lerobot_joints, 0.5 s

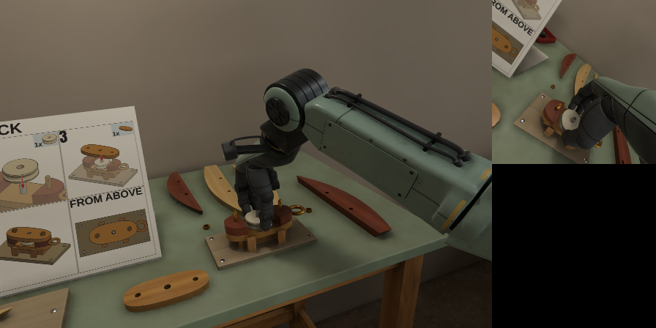R joints 25 16 94 -14 -76 22, 615 -280 65, 0 0 -100, 67 -74 0, 45, tips 19 21 148, 31 84 150, 8 85 150, -13 51 67. Torso joints 725. Base. Camera 416 232 378, 36 -86 -36, -93 -36 -6
{"j1.pos": 24.8, "j2.pos": 16.2, "j3.pos": 94.4, "j4.pos": -14.1, "j5.pos": -76.4, "j6.pos": 22.5, "grip.pos": 39, "thumb_x.pos": 19.2, "thumb_y.pos": 20.6, "thumb_z.pos": 148.4, "index_x.pos": 30.9, "index_y.pos": 84.0, "index_z.pos": 149.9, "middle_x.pos": 7.8, "middle_y.pos": 85.3, "middle_z.pos": 149.7, "ring_x.pos": -13.4, "ring_y.pos": 51.3, "ring_z.pos": 66.9, "t1.pos": 724.9, "forward.pos": 0.0, "left.pos": 0.0, "turn_left.pos": 0.0}

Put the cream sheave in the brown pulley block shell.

{"j1.pos": 24.7, "j2.pos": 17.4, "j3.pos": 97.9, "j4.pos": -13.9, "j5.pos": -81.0, "j6.pos": 21.4, "grip.pos": 47, "thumb_x.pos": 19.0, "thumb_y.pos": 14.6, "thumb_z.pos": 148.2, "index_x.pos": 30.9, "index_y.pos": 91.3, "index_z.pos": 150.1, "middle_x.pos": 7.8, "middle_y.pos": 91.8, "middle_z.pos": 149.8, "ring_x.pos": -13.4, "ring_y.pos": 51.3, "ring_z.pos": 68.0, "t1.pos": 724.9, "forward.pos": -0.1, "left.pos": 0.0, "turn_left.pos": 0.0}
